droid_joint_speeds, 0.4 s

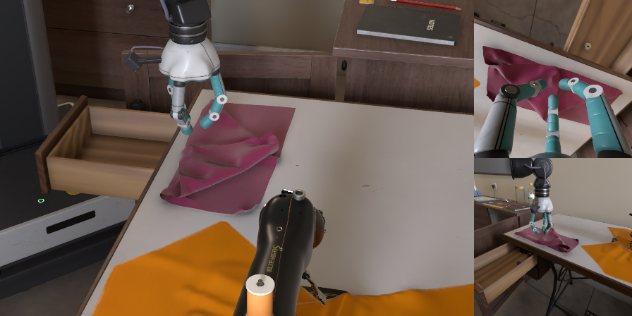R joints -2 220 220 0 -90 -123, 932 25 830, 1 0 -100, -57 82 0, 24, tips 0 -20 146, 17 10 147, -17 10 147. Torso joints 596. Camera 1883 -502 1458, -71 46 -54, 54 84 0

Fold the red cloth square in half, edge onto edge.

[0.00, 0.001, 0.001, 0.00, 0.00, -0.17, 0.83, 0.000, 0.000, 0.000, 0.000, 0.000, 0.000, 0.000, 0.000, 0.000, 0.000]
